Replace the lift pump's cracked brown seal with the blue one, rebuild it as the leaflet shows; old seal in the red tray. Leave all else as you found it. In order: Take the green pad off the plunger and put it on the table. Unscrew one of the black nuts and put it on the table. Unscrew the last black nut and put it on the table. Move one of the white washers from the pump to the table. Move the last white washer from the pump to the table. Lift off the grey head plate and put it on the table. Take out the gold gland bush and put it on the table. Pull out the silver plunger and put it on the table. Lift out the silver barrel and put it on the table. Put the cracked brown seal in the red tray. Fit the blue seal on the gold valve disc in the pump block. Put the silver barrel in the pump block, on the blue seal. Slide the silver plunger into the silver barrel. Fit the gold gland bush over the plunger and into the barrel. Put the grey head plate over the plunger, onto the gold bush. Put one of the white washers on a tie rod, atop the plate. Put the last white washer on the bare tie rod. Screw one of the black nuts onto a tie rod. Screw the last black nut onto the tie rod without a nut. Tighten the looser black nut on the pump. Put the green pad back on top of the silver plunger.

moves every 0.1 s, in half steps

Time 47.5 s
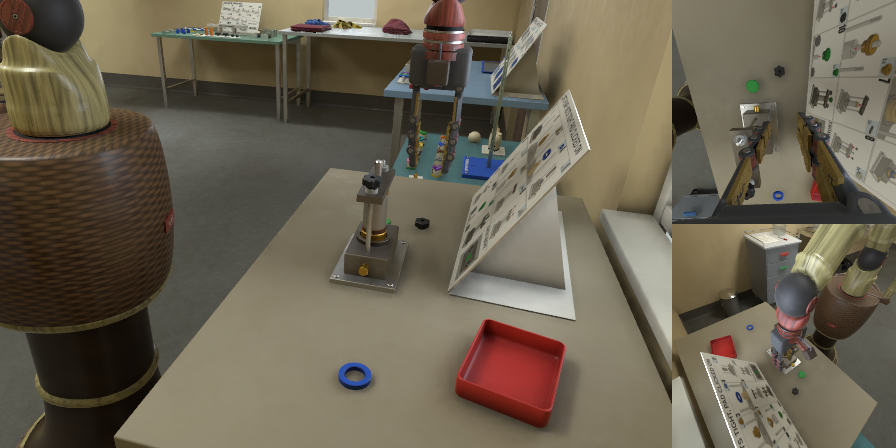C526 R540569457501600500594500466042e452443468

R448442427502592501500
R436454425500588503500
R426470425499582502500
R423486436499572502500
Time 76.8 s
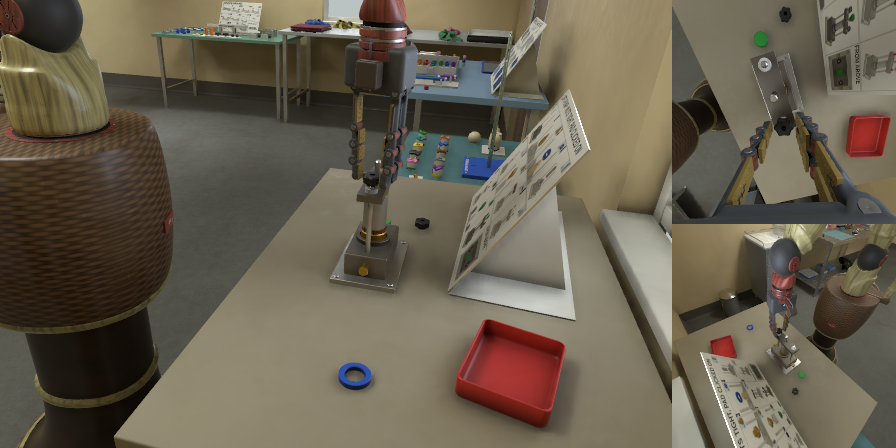C526 R515568434500600500582501442038e435434458

R497496500501588498481
R497496500501552498500
hold
hold
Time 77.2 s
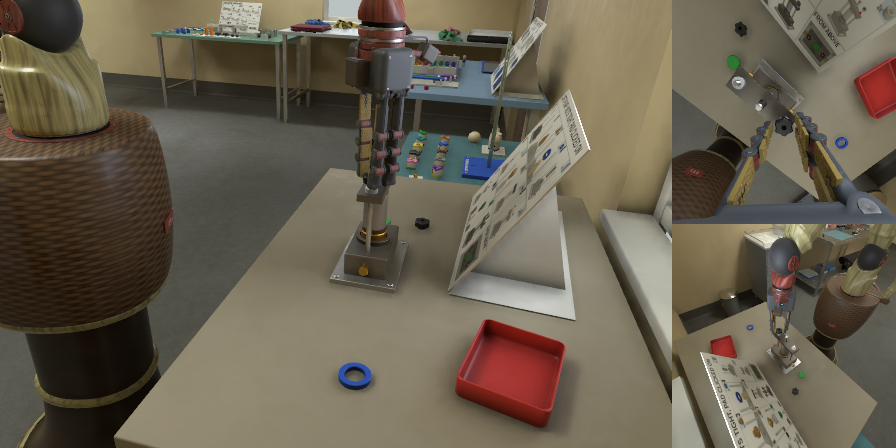C526 R515567434500600501551501414034e435433458

hold
R499498502
hold
hold
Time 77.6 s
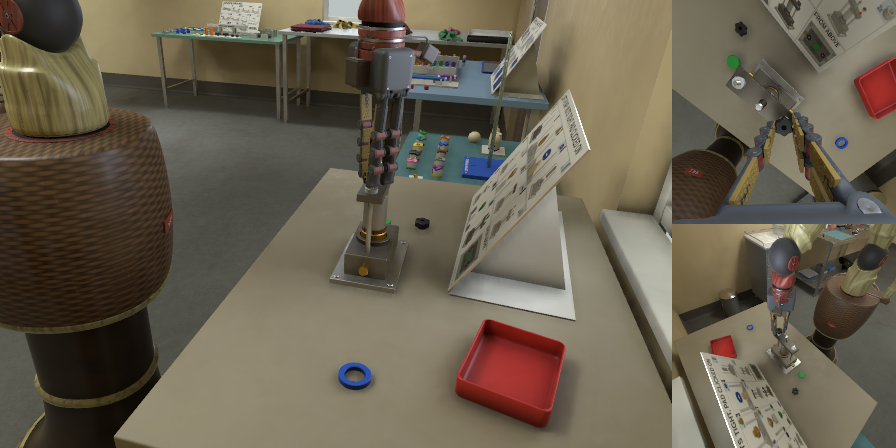C526 R515567434500600501551501414027e435433458

R499498502498492499500
R499496502498450499500
R498496503500406500500
R498496503498382499490
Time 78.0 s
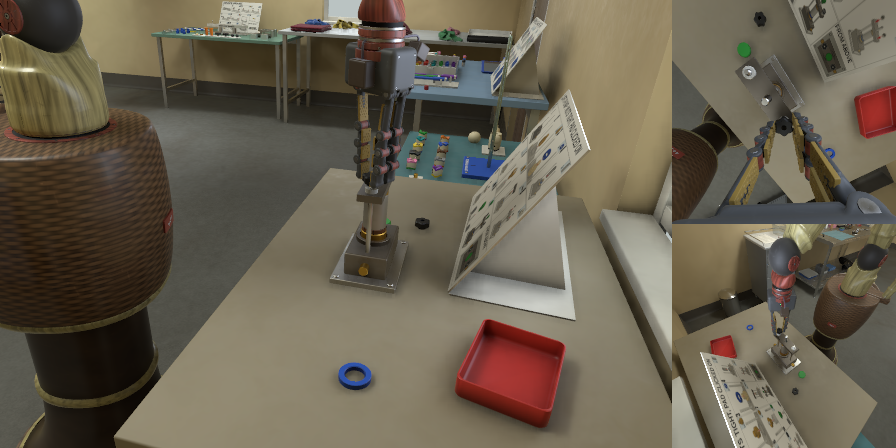C526 R515567434500600501577501437027e435434458

R498496503498378499500
R498496503498378499500
R498496503498378499500
R496496502500376500500
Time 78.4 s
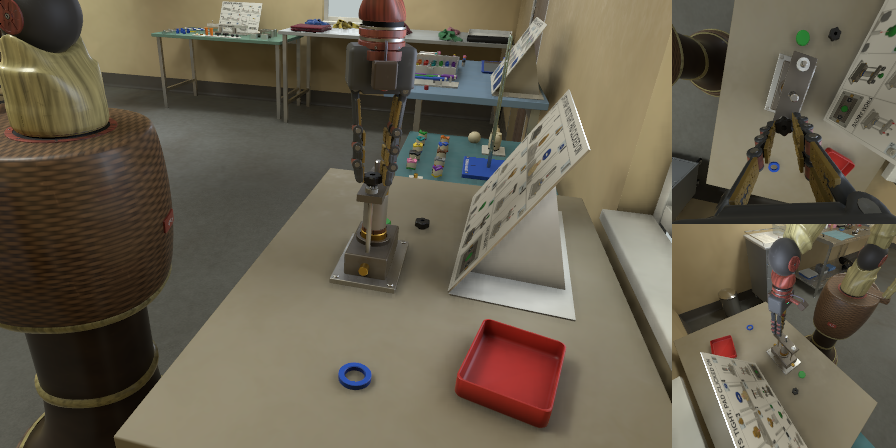C526 R515567434500600500598500520027e435433458

R496496502500376500500
R496496502500378500500
R496496502500378500500
R496498502500378500500
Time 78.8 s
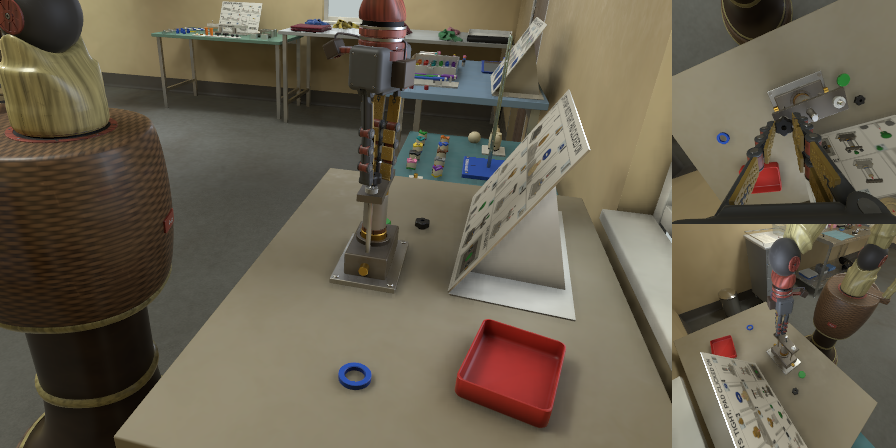C526 R515567434500600500545500589027e435433458

R496498502500376500500
R496498502500376500500
R496498502500378500500
R496498502500378500500
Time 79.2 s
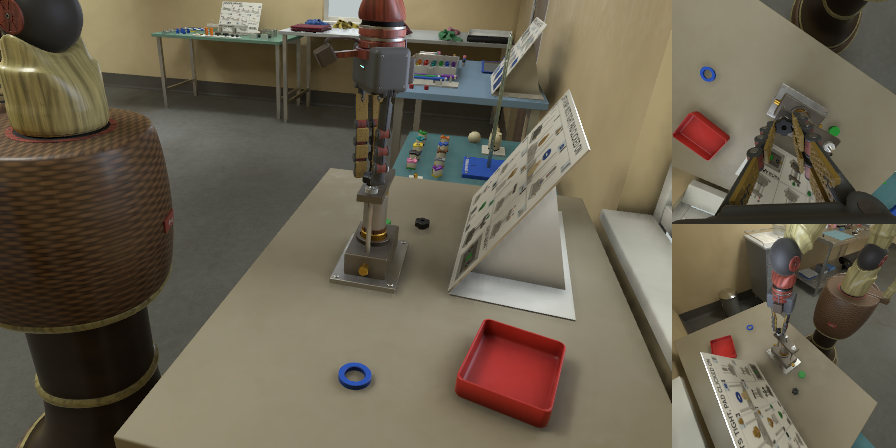C526 R515567435500600500459500591027e435433459

R496496502500378500500
R496496502500376500500
R496496502500378500500
R497496500500388500500
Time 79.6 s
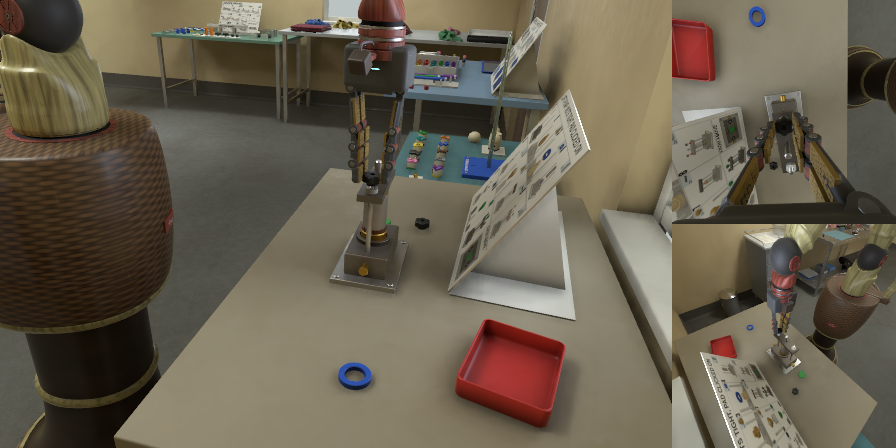C526 R514567435500600500403500525027e435433459

R497496500500406500500
R499494502500444500500
R499490502500480500500
hold
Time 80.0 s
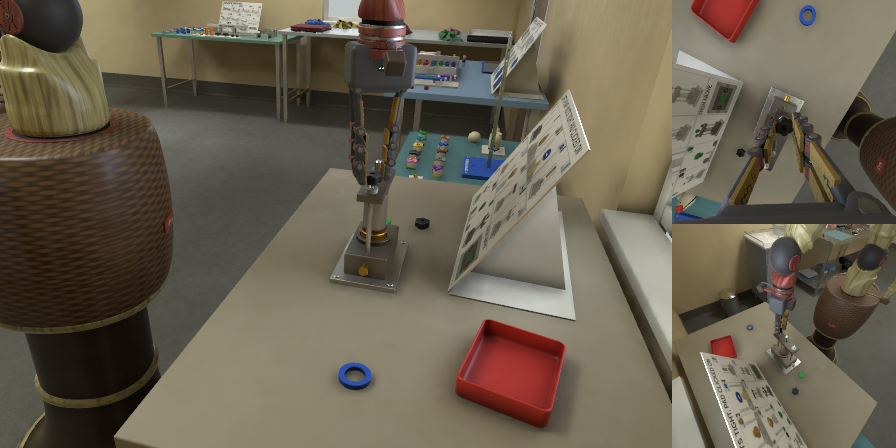C526 R514567434500600500402500480027e434433459

hold
hold
R497486498
R495476494
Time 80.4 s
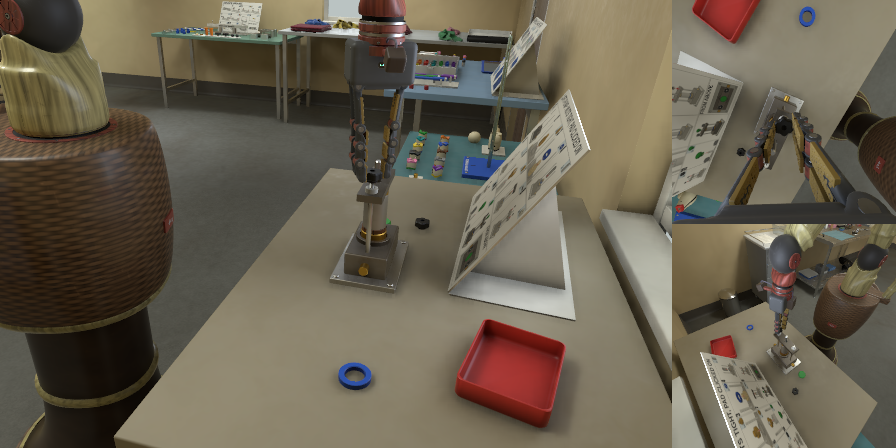C526 R514565434500600500402500481027e434433459

R487476477500504500500
R481486460500508500500
R479512443500514500500
R480538434500518500500
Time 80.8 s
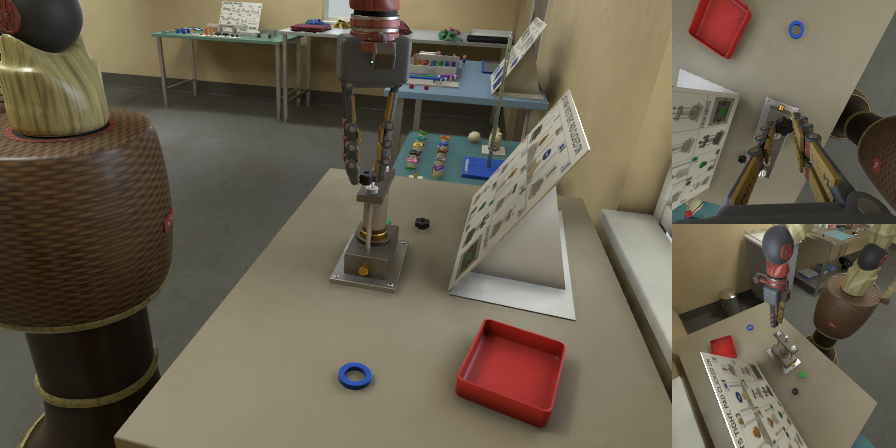C526 R511565425500600500401500488027e432432455

R483564434500522500500
R487576439498526499500
R488586447497528500500
R487592455497526500500
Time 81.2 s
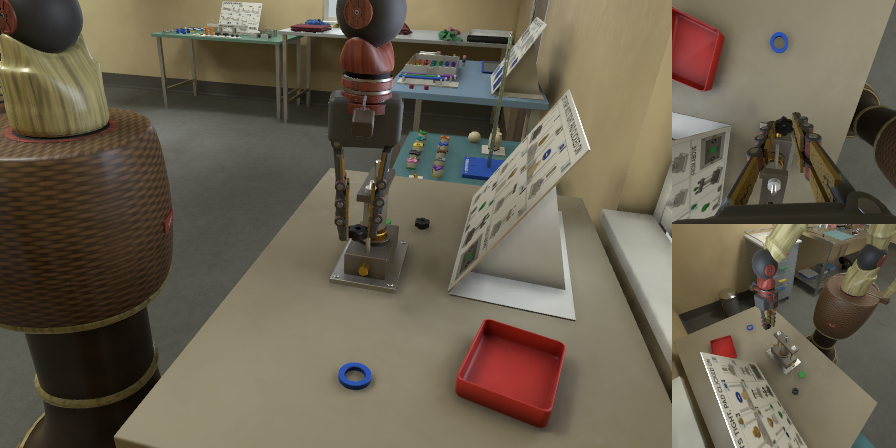C526 R508583412499600501400499507027e438440446

R489590461498524499500
R492586468497524498500
R492574474497520498500
R495560481498514499500
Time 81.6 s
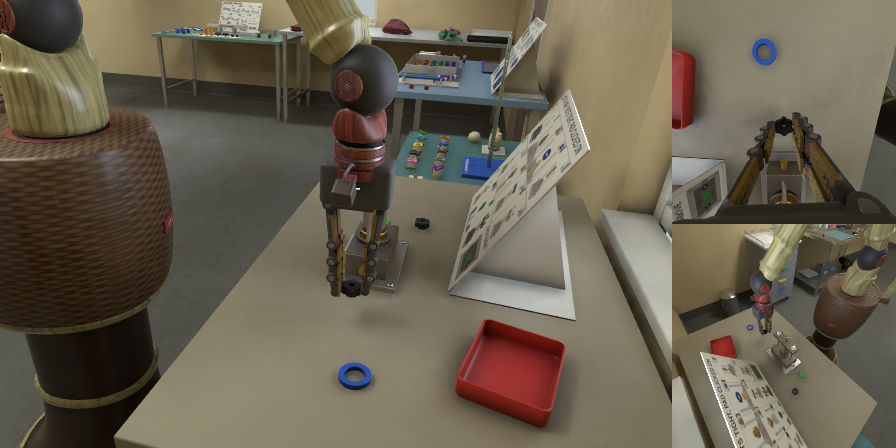C526 R507600405500600500402500522027e445451439

R496544489498508499500
R498534496498504499500
R498522499498502499500
R500514500
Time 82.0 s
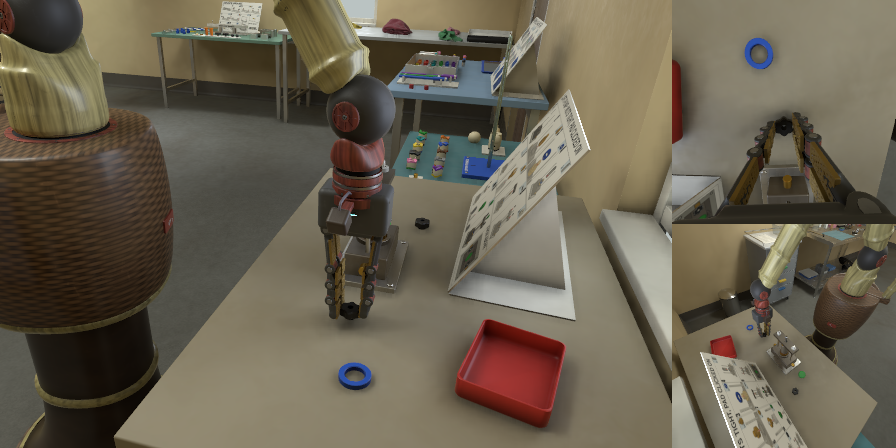C526 R507608404500600500403500525027e448457436

R500510500
R499508502
R499504502
R499498502
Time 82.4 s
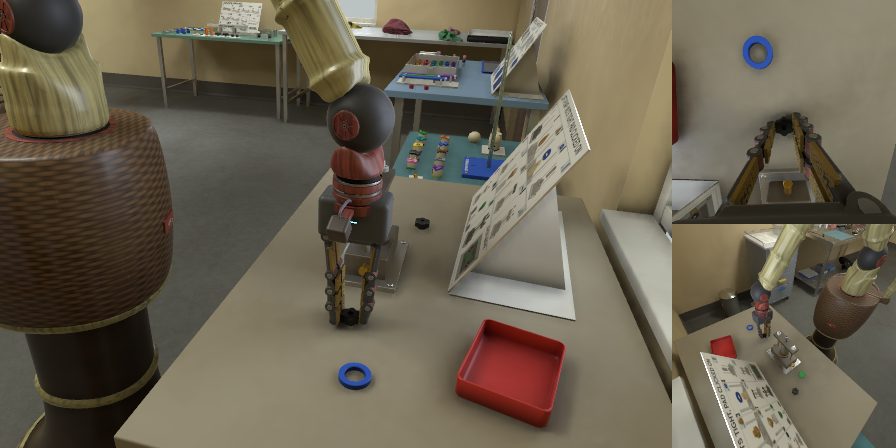C526 R507610404500600500403500525027e449458436

hold
hold
R499496502500500500515
hold
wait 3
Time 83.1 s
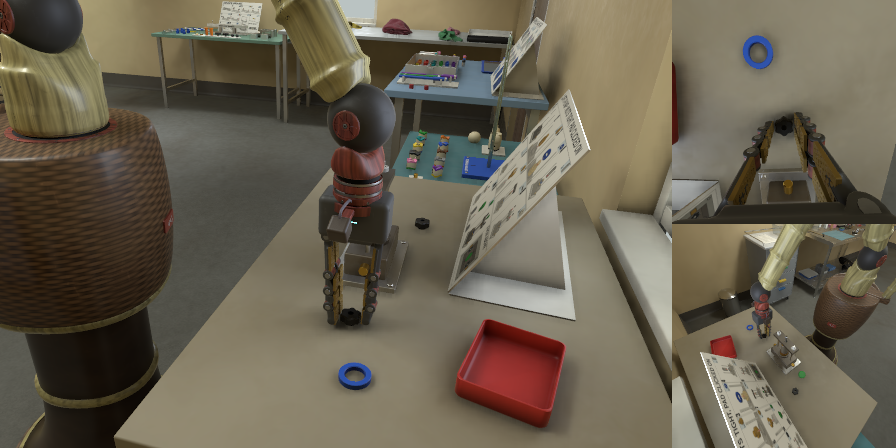C526 R507610404500600500403500525037e449458436

hold
hold
hold
R497488500
R497476500
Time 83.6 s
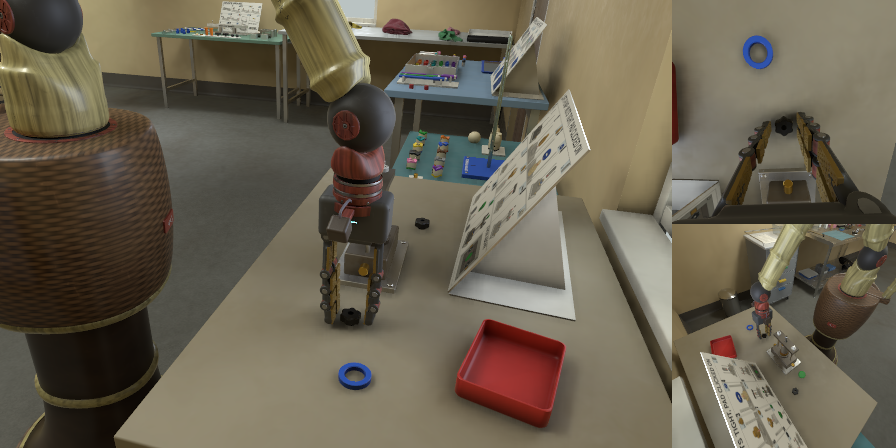C526 R507609404500600500403500525042e449458436

R498462503
R497454510
R498440522500500500494
R504416534
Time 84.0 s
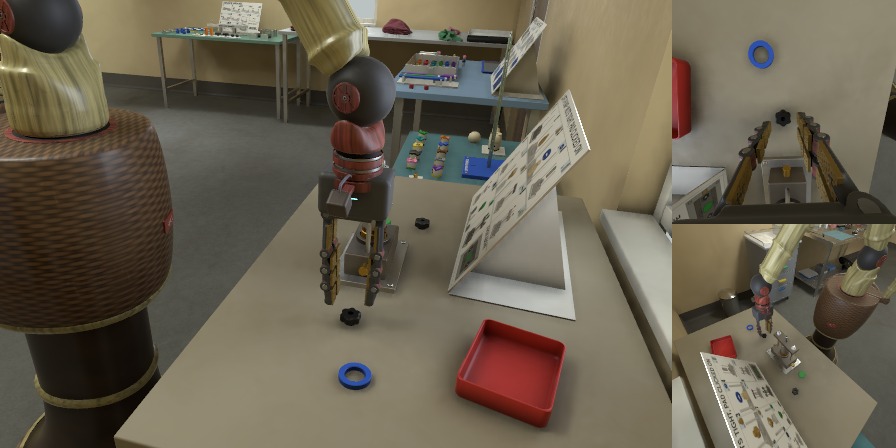C526 R507600405500600500403501525042e446452439

R510398543
R513390548502500501504
R512394553502500501500
R510400559
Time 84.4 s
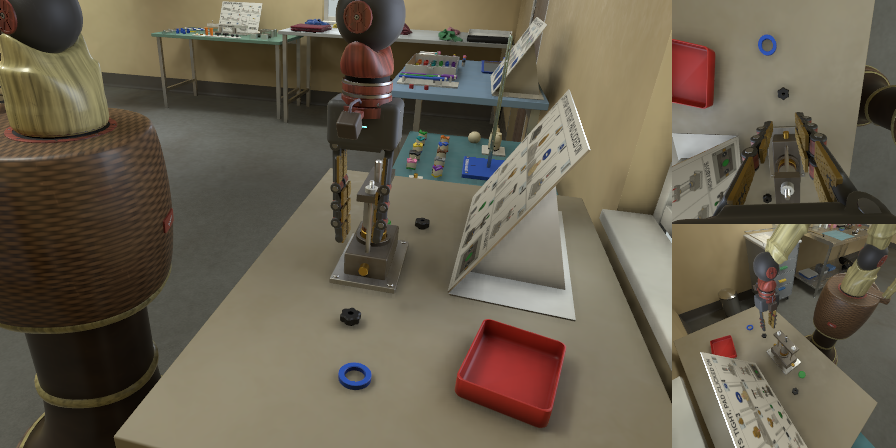C526 R510579415501600499403501525036e438439448

R508414565
R510426569
R511452564
R513482558
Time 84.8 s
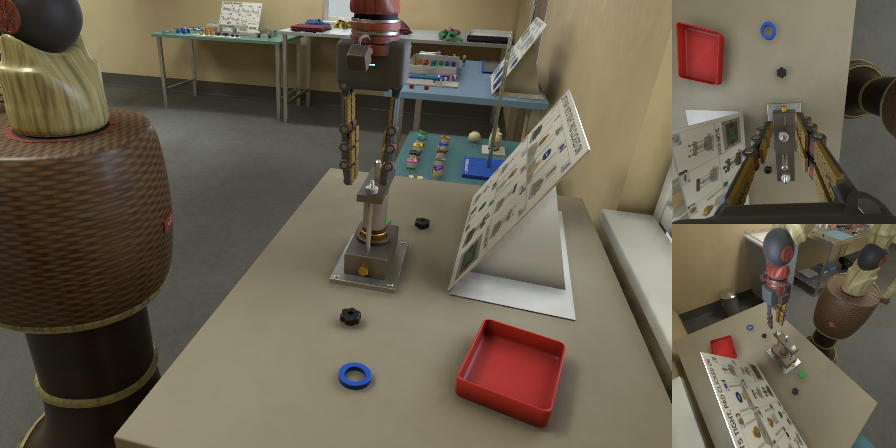C526 R512564428501600499403501525036e432432456

R510506543
R507518523
R503520510
R499516504
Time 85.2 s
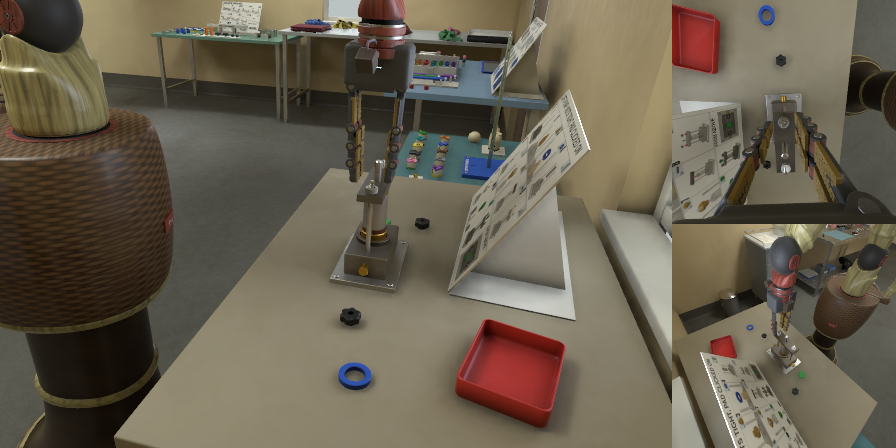C526 R514567434500600499403500525036e435433458

R498510503
R497508500
R497510500
R497510500
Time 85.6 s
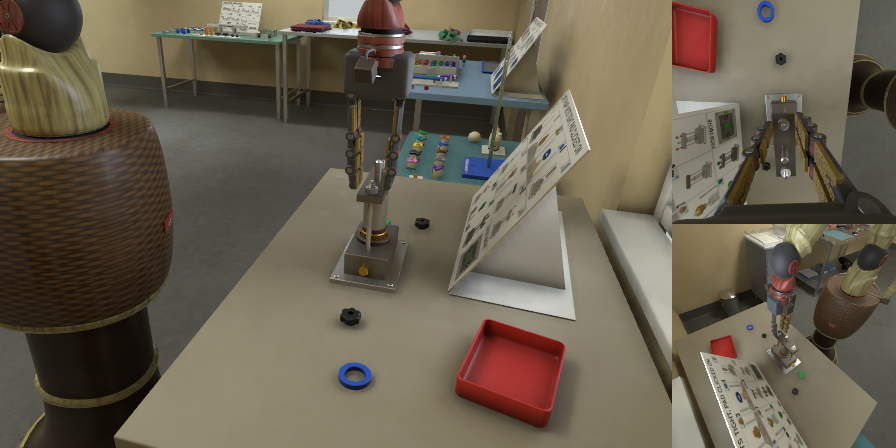C526 R514570434500600500403500525036e436435458

R499506502
hold
R497498500
hold
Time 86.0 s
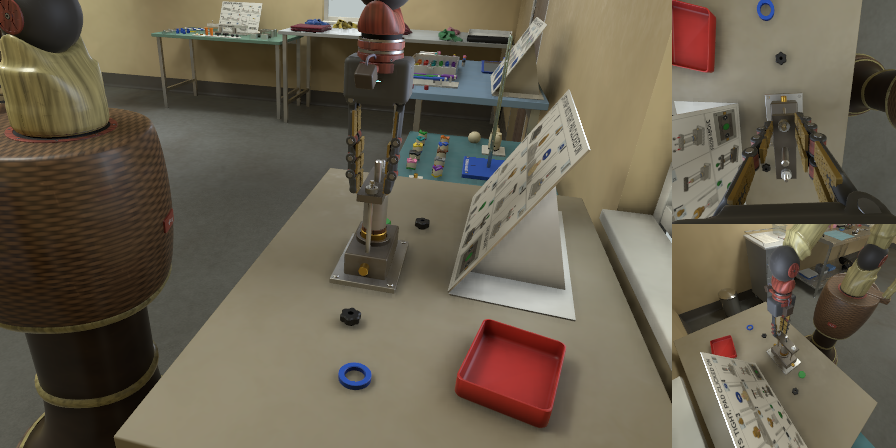C526 R514571434500600500403500525036e436435458

hold
R499498502
R500500500500500500474
R500500500
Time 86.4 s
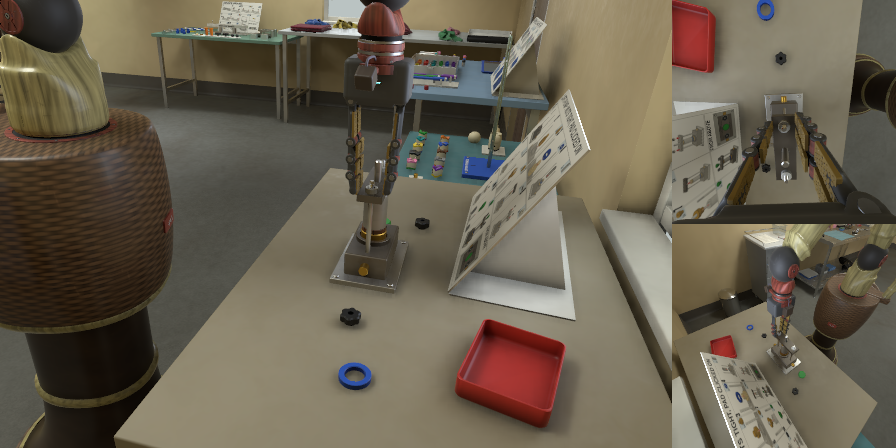C526 R514572434500600500403500525036e437435458

hold
hold
hold
hold
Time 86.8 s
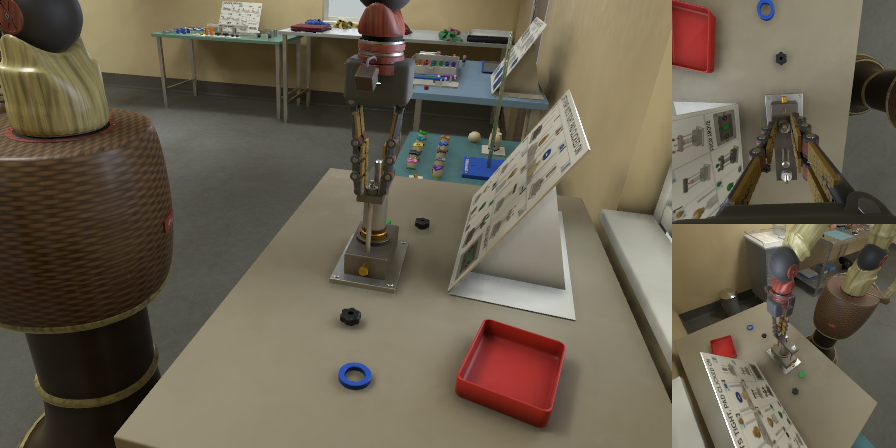C526 R515572434500600500403500525019e437435458

hold
hold
hold
hold
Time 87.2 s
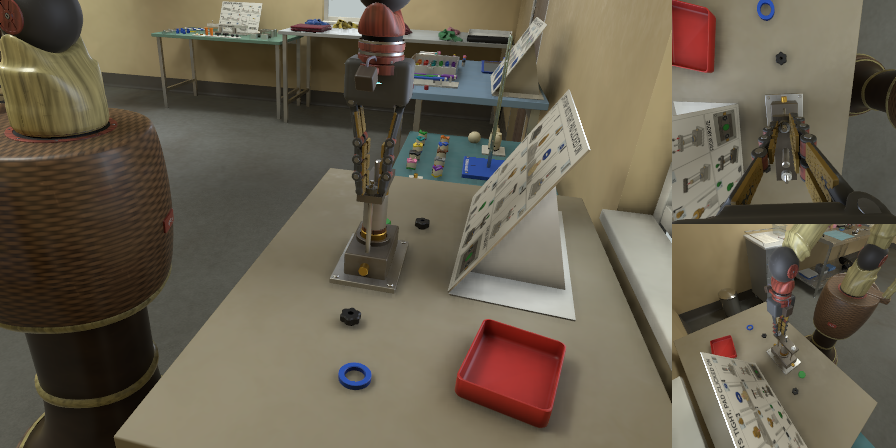C526 R515572434500600500403500525018e437435458

R499494502
R499478502
R497462500
R498458499
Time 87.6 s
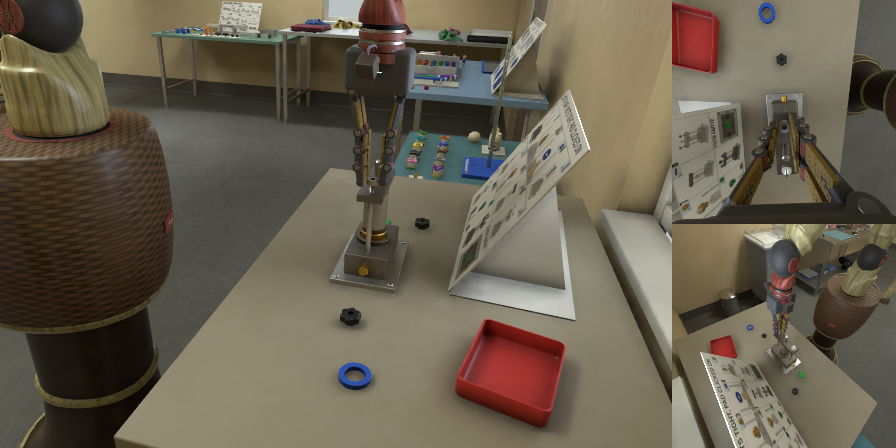C526 R515567434500600500403501525018e435434458

R501464493
R507472475
R513484454
R519516436
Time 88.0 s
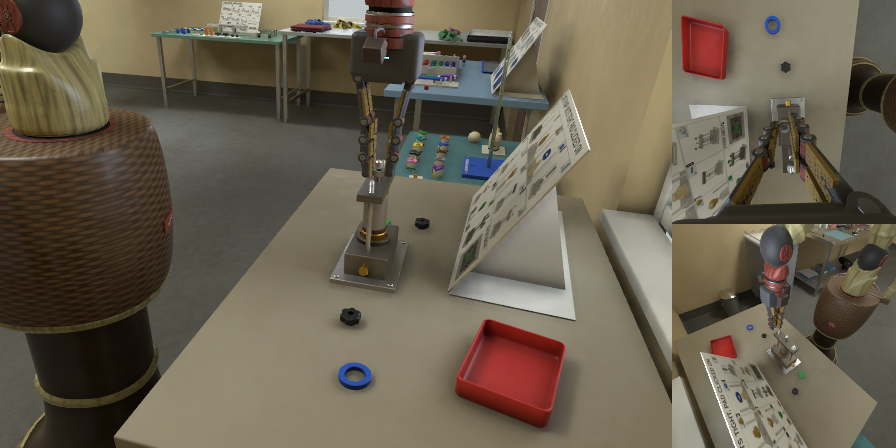C526 R517563428500600500403500525018e435433456

R524548430
R527574435
R526588450
R518598463
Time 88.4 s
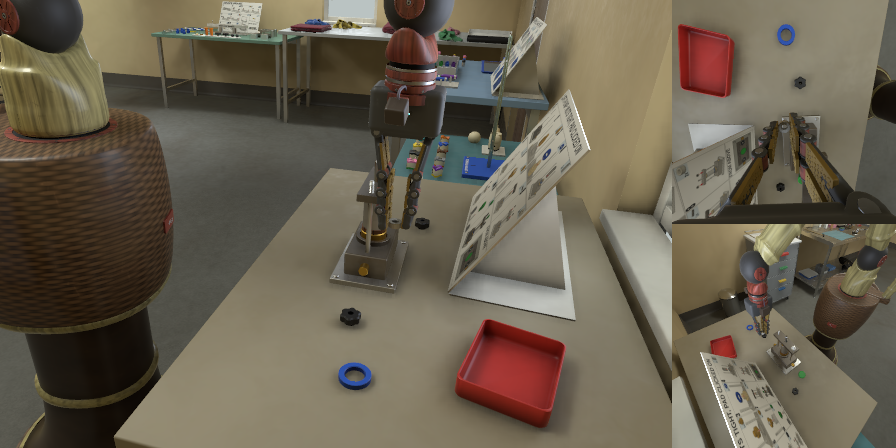C526 R523580415499600501403499525018e445444447

R514600473
R508600483
R506594492
R502580497
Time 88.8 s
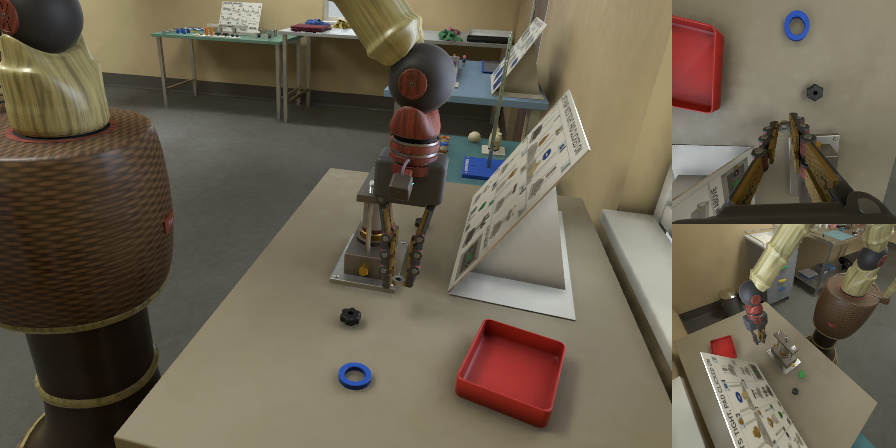C526 R525601411500600500403499525018e454458442

R503560500
R499540502
R498524503
R495514504
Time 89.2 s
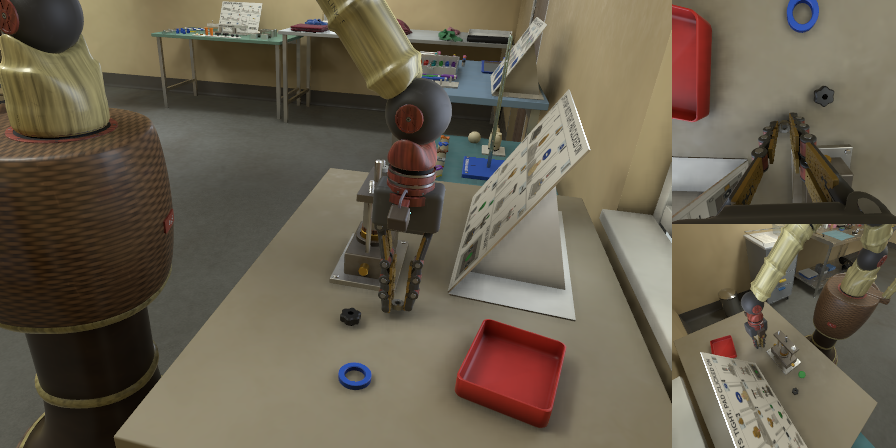C526 R525609411500600500403500525018e458464440

R496510505
R498506503
hold
hold
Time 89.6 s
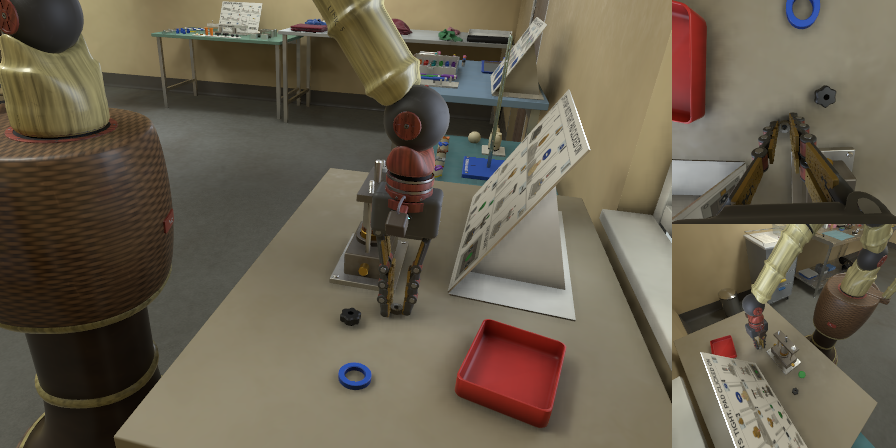C526 R525611411500600500403500525018e458465440

hold
hold
hold
R498496503500500500518
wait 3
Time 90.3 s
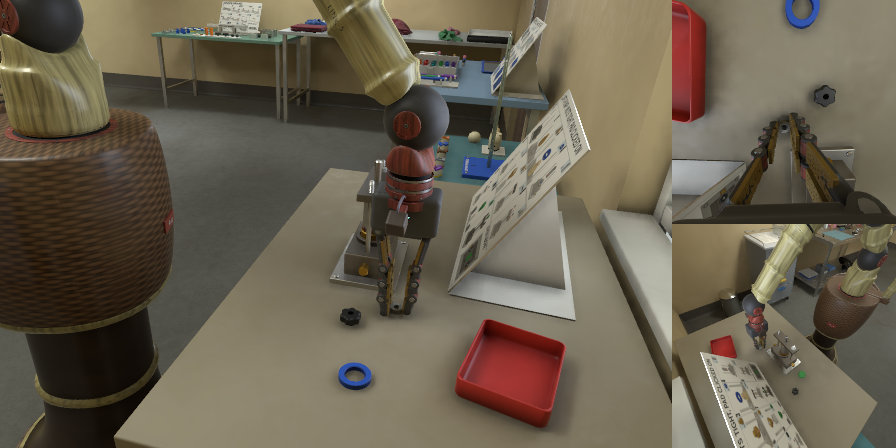C526 R525611411500600500403500525021e458465440

hold
hold
hold
hold
R498484503
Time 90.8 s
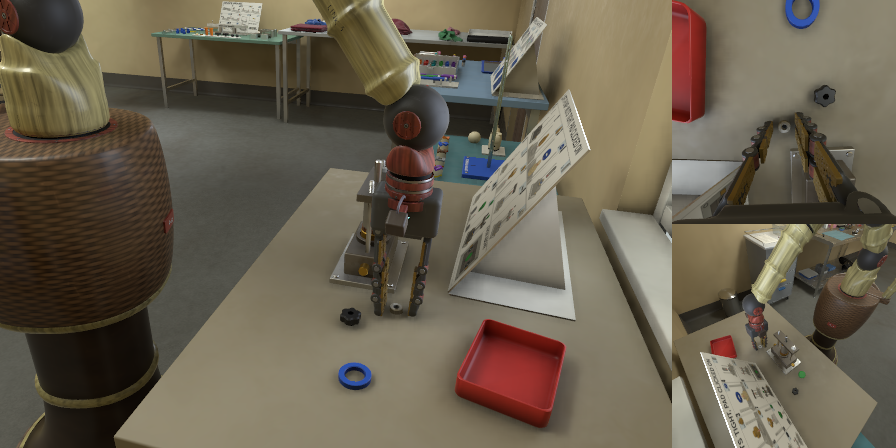C526 R525611411500600500403500525036e458465440

R495466504
R496436505
R498410506
R497390510
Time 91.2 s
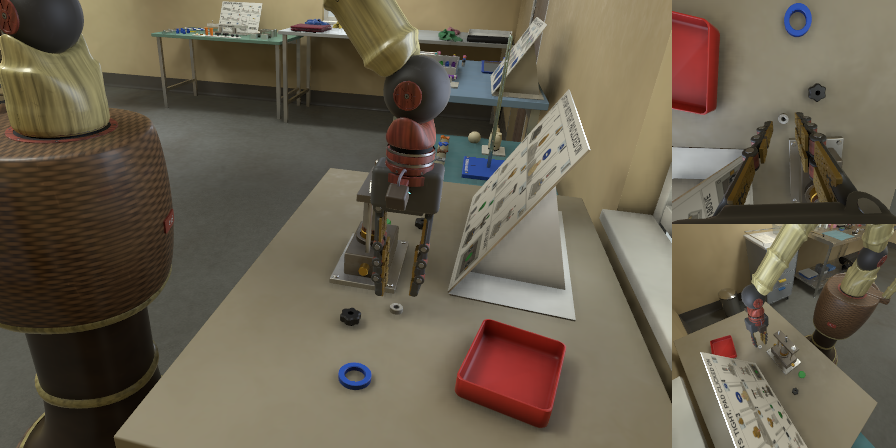C526 R525600412501600500403501525036e454457442

R493386515
R493386525
R497388536
R497398553
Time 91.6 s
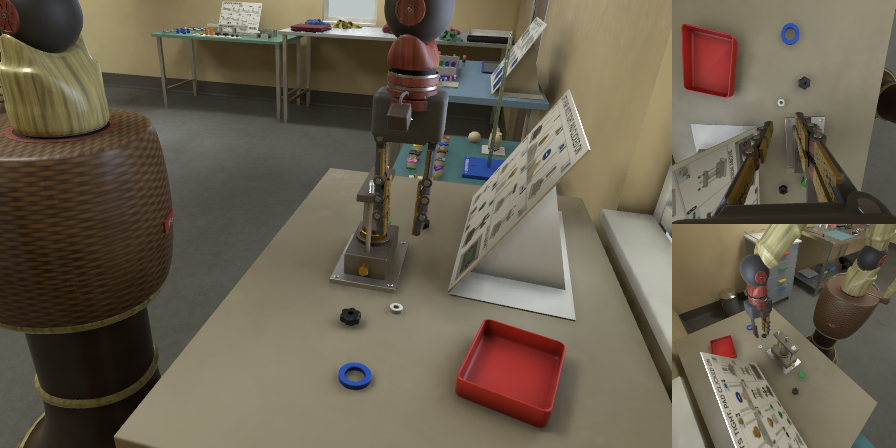C526 R524576417501600500403501525036e445444448

R496410570
R494428589
R490444601
R487468609
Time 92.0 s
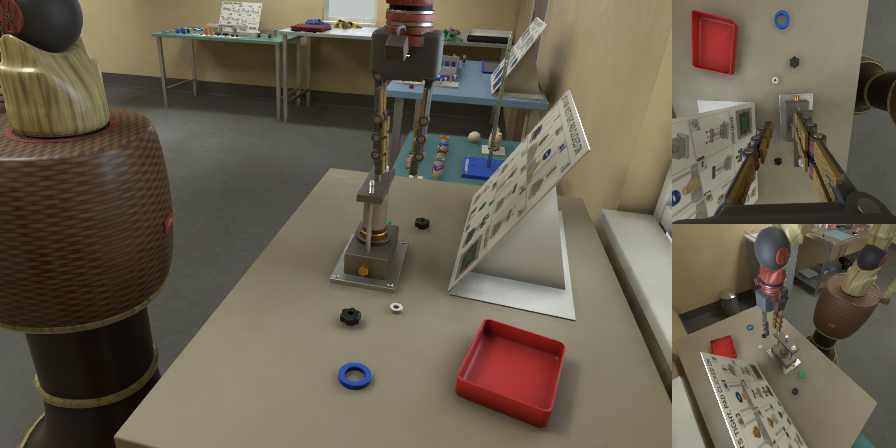C526 R523561434501600499403501525036e438434458

R486486613
R488508607
R491522587
R493532558
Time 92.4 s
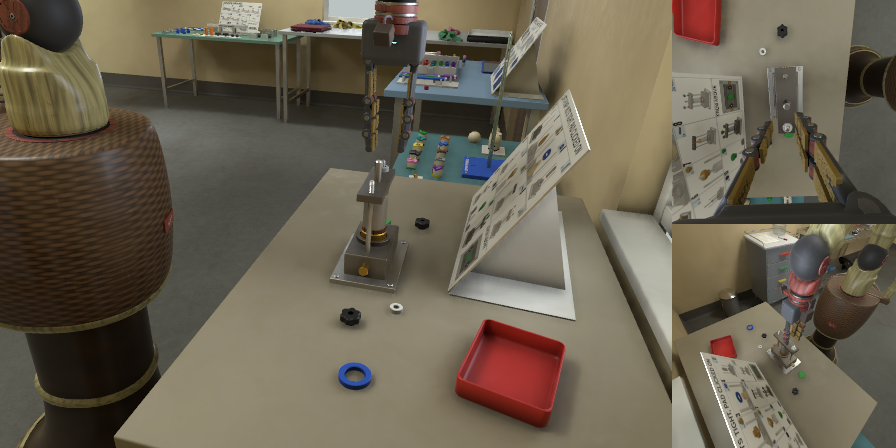C526 R521562455500600499403501525036e435432468

R496536528
R495532509
R497520500
R497512500
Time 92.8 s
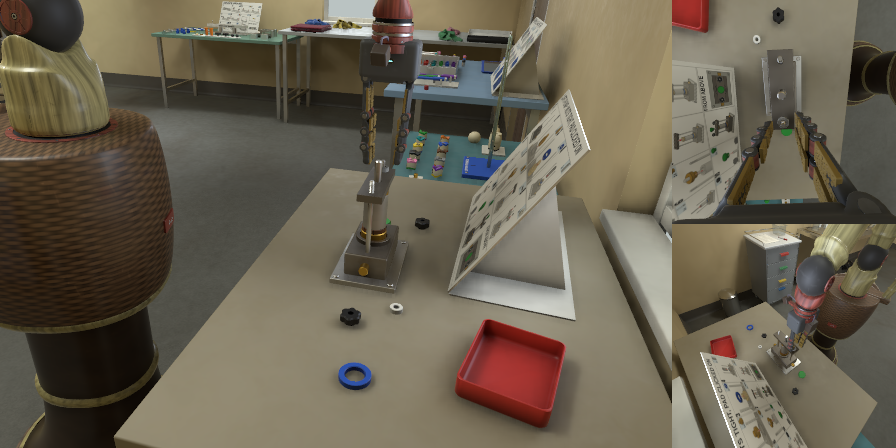C526 R520569459500600500403500525036e438434469

R500510500
R500510500
R500508500
R497504500
